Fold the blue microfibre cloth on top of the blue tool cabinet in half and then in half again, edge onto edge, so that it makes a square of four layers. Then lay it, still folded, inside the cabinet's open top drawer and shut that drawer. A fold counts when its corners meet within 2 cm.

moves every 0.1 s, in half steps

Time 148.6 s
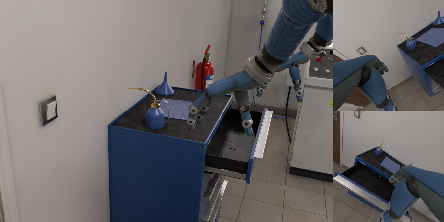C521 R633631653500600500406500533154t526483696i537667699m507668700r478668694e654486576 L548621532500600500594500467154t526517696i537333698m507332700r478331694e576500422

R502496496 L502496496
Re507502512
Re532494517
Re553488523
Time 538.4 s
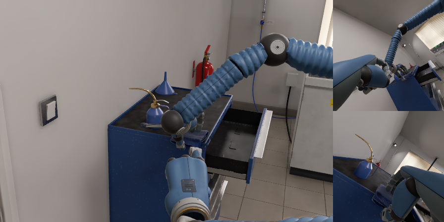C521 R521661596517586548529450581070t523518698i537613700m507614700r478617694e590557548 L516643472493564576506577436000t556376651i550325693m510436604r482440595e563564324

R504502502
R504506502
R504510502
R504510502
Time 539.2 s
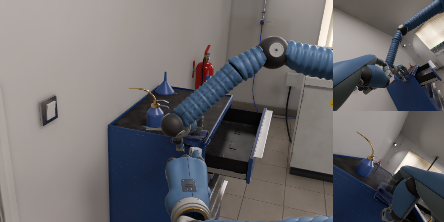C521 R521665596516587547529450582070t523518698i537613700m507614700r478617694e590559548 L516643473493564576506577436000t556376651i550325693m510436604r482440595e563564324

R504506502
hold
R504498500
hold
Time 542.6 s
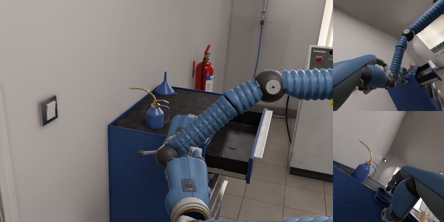C521 R521665597525565572522424561070t523518698i537614700m507614700r478617694e586584534 L516643473493564576506577436000t556376651i550325693m510436604r482440595e563564324

R510498520
R511500518
R509498513
hold
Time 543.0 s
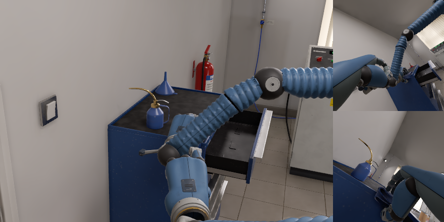C521 R522666600525565572521424561070t523518698i537614700m507614700r478617694e587582536 L516643473493564576506577436000t556376651i550325693m510436604r482440595e563564325

hold
hold
R504490502
R505484503500502500500
R504480502
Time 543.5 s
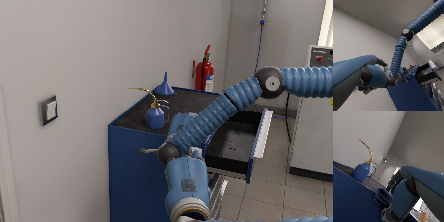C521 R522665600525565572521424561070t523518698i537614700m507614700r478617694e587582537 L516643473493564576506577436000t556376651i550325693m510436604r482440595e563564325

R504480497
R502480496
R503480495497500501500e497500488
R504478497492500503500
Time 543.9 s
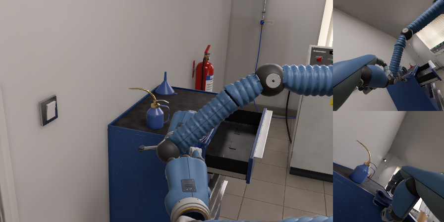C521 R522662599525565571522424562070t523518698i537614700m507614700r478617694e586579536 L516643473493564576506577436000t556376651i550325693m510436604r482440595e563564324

R504478500489500504500
R505474504487500505500
R504476506485500504500
R506476507485502504500
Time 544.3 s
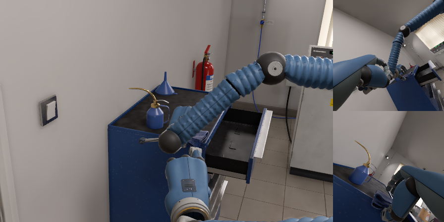C521 R522658599523571566523430567070t523518698i537614700m507614700r478617694e587570538 L516643473493564576506577436000t556376651i550325693m510436604r482440595e563565324

R506476507487502505500
R506478505489502504500
R505480504489500504500
R505486503
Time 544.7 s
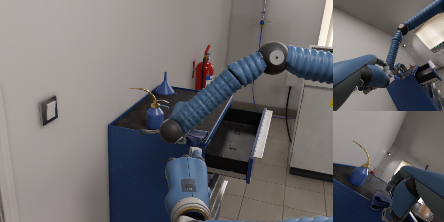C521 R522656600521576561525435572070t523518698i537614700m507614700r478617694e588562541 L516643473493564576506577436000t556376651i550325693m510436604r482440595e563565324

hold
hold
R504496502
hold
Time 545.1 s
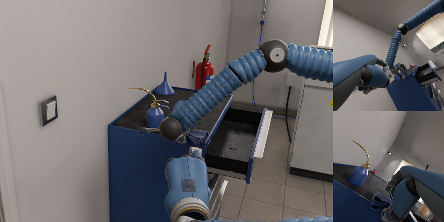C521 R522655600521577560525436572070t523518698i537614700m507614700r478617694e589561542 L516643473493564576506577436000t556376651i550325693m510436604r482440595e563565324

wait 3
Rt501510500
Rt500508501
Rt500507501
Rt500507501
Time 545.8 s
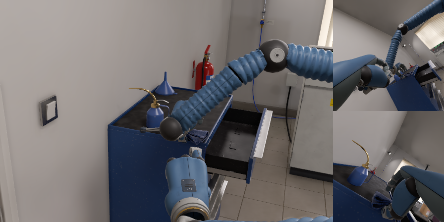C521 R522655600521577561525436572062t523526699i537614700m507614700r478617694e589561542 L516643473493564576506577436000t556376651i550325693m510436604r482440595e564565324

Rt501508500
Rt501509500
Rt501509500
Rt501508500
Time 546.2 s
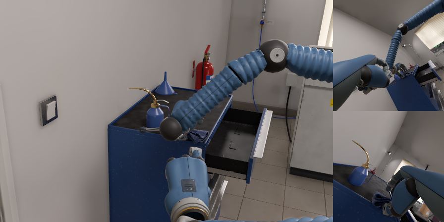C521 R522655600521577561525436572052t524536699i537614700m507614700r478617694e589561542 L516643473493564576506577436000t556376651i550325693m510436604r482440595e564565324

Rt501508500
Rt501508500
Rt501508500
Rt501508499
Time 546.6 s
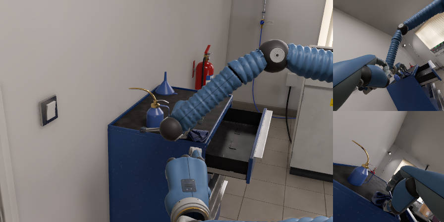C521 R522655600521577561525436572042t526546699i537614700m507614700r478617694e589561542 L516643473493564576506577436000t556376651i550325693m510436604r482440595e564565324

Rt502509499
Rt502509499
Rt501508499
R504498500t501505499
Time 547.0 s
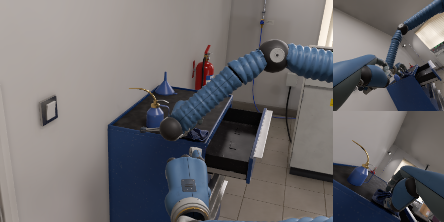C521 R522655600521577561525436572031t528557698i537614700m507614700r478617694e589561542 L516643473493564576506577436000t556376651i550325693m510436604r482440595e563565324

R502500496
R502502492t500501500
R499502488
R501502489
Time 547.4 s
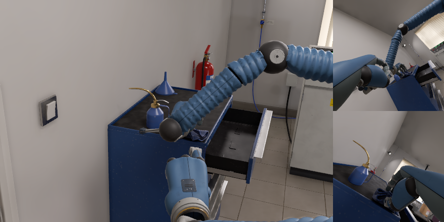C521 R522656598521577560525436572029t528559697i537614700m507614700r478617694e588562541 L516643473493564576506577436000t556376651i550325693m510436604r482440595e564565324

R498500490
R500500491
hold
hold
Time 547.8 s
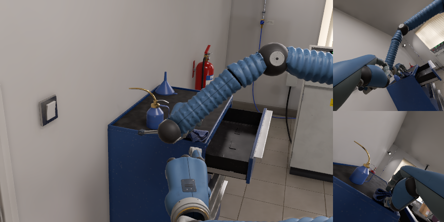C521 R521656596521577561526436572029t528559698i537614700m507614700r478617694e588563540 L516643473493564576506577436000t556376651i550325693m510436604r482440595e564565324

hold
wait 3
Ri500497501m500497501
Ri501497501m499497501
hold
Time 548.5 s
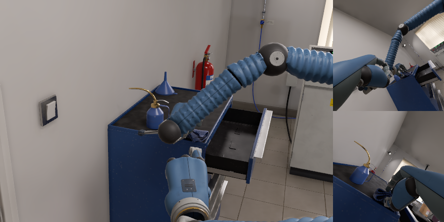C521 R521656596521577561525436572027t528559698i537612701m507612701r478617694e588563540 L516643473493564576506577436000t556376651i550325693m510436604r482440595e564565324

Ri501497500m499497500
Rm500497500
Ri500497500m500497500
Ri500497500m500496500
Rm500496500
Ri500497500m500496499
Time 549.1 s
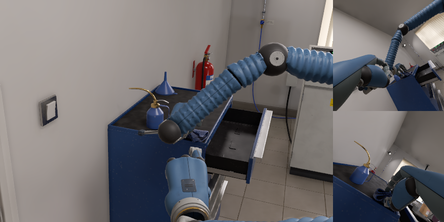C521 R521656596521577561525436572022t528559698i538607701m506606701r478617694e588563540 L516643473493564576506577436000t556376651i550325693m510436604r482440595e564565324

Rm501496499
Rt500499500i500497500m501496499
Rm500496499
Ri500497500m500496499
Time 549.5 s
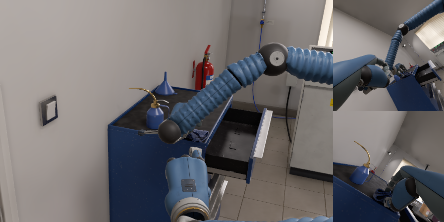C521 R521656596521577561525436572018t528558698i538603701m507601699r478617694e588563540 L516643473493564576506577436000t556376651i550325693m510436604r482440595e564565324

Rm500496499
Ri500497500m500496499
Rm500496499
Ri499497500m500496499
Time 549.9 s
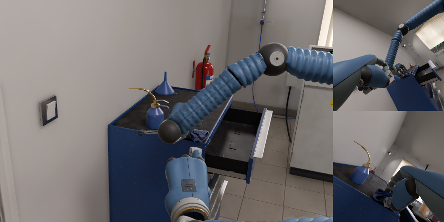C521 R521656596521577561525436572015t528558698i538600701m506596698r478617694e588563540 L516643473493564576506577436000t556376651i550325693m510436604r482440595e564565324

Rm500496499
Ri500497500m501496499
Rm501496499
Ri500497500m500496499
Rm500496499
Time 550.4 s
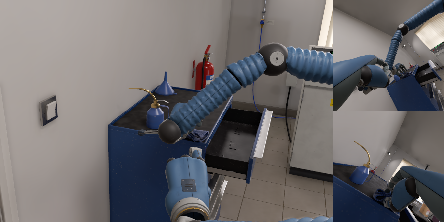C521 R521656596521577561525436572011t528557698i538597701m507590697r478617694e588563540 L516643473493564576506577436000t556376651i550325693m510436604r482440595e564565324

Ri500497500m500496499
Rt500501500m500496499
Ri500497500m500496499
R505496503i499497499m500496498
R506484507497500501500i499496499m501495498
R508472511492500503500i500496499
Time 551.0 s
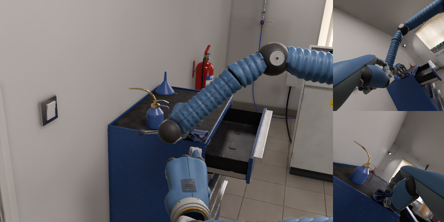C521 R521656597521577560525436572008t528556698i537593701m507586696r478617694e588562540 L516643473493564576506577436000t556376651i550325693m510436604r482440595e564565324

R508460515489500504500m501496498
R509458518487500505500i500496499m500496498
R510458520487500505500
R511456525485502504500
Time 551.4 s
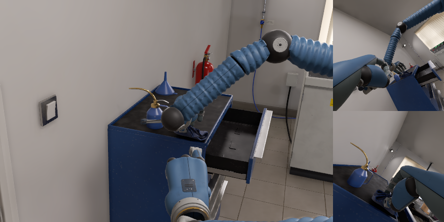C521 R522650599518581555527442577007t528555698i537591700m507585696r478617694e591552545 L516643473493564576506577436000t556376651i550325693m510436604r482440595e563565324

R514452531481502507500
R516448536477502507500i500497499
R518444542474500508500
R518444542472500509500
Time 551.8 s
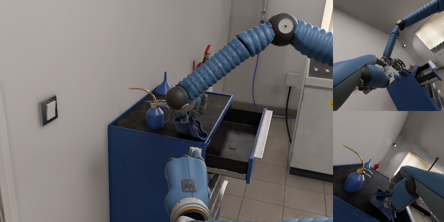C521 R524642604515588545529453583007t528555699i537590700m507584696r478617694e597539555 L516643473493564576506577436000t556376651i550325693m510436604r482440595e563565324

R516442541471502511500
R517442539469502510500
R517442534467502509500
R518444533467500509500
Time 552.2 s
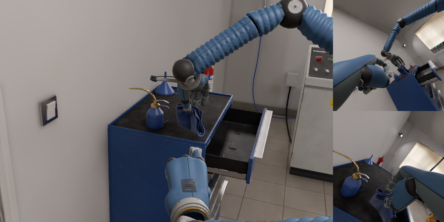C521 R526633610509596528531471590007t528555699i537590700m507584695r478617694e607527568 L516643473493564576506577436000t556376651i550325693m510436604r482440595e564565324

R514452526472500509500
R512462521479500508500e528484539
hold
hold
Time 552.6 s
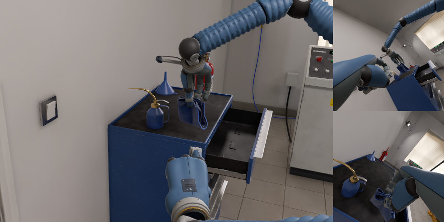C521 R527627613504599513532486594007t528554699i537590700m507584695r478617694e616520577 L516643473493564576506577436000t556376651i550325693m510436604r482440595e563565324

R503496499500502500500
hold
hold
R505498503
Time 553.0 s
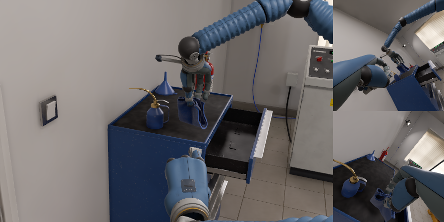C521 R527627612505599513533486593007t528554699i537590700m507584695r478617694e616520577 L516643472493564576506577436000t556376651i550325693m510436604r482440595e563565324

hold
R505498503
R505500504
hold
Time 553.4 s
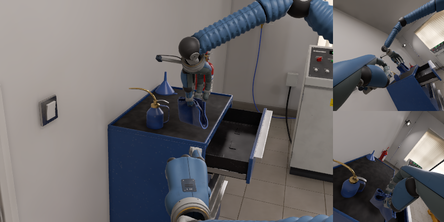C521 R527627613505599513533486593007t528554699i537590700m507584695r478617694e616520577 L516643473493564576506577436000t556376651i550325693m510436604r482440595e563564324

hold
hold
hold
R504496500
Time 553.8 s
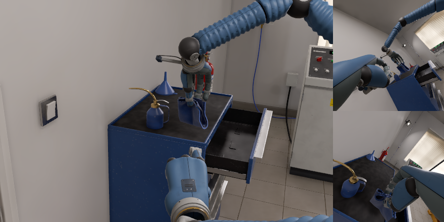C521 R527627613505599513533486593007t528554699i537590700m507584695r478617694e616520577 L516643473493564576506577436000t556376651i550325693m510436604r482440595e563565324

hold
hold
hold
hold
hold
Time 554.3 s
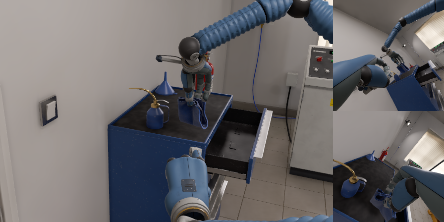C521 R527627613505599513533486593007t528554699i537590700m507584695r478617694e616520577 L516643473493564576506577436000t556376651i550325693m510436604r482440595e563565324

R521496516500498500500 L500490518
R542496533500496500500 L499484535
R570494557499494502500 L498478552
R590494573497494501500 L497476558
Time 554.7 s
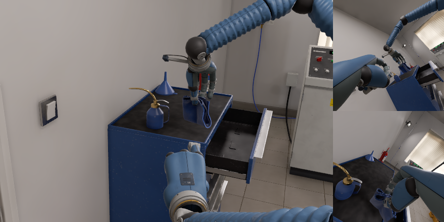C521 R535627619504599514530485594007t528554699i537590700m507584695r478617694e621517582 L515641478493564576506577436000t556376651i550325693m510436604r482440595e561564328

R602492583497494501500 L495474557
R606494585498494499500 L493472557
R604498584498492499500 L493474554e472504542
R604502584499492497500 L493476554
